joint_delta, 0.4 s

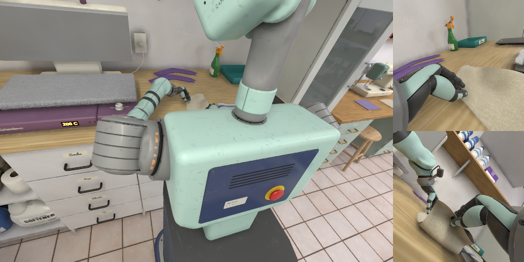R joints 31 40 -66 132 -21 -101 111, 434 -107 650, 82 0 -58, 58 0 82, 0, tips 13 32 106, 18 43 106, 3 43 107. L joints 57 12 -27 62 80 -59 24, 605 -63 606, -16 -59 -79, -88 45 -16, 5, tips 13 -30 105, 18 -48 106, 4 -48 105. Torso joints 259. Base. Camera -197 205 1133, 69 -30 -66, -29 -95 13

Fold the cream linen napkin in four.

R590493656480841505378500t506543475i496473484m502484490 L500500499500500498501501t500500500i500500500m500499501 B500500500
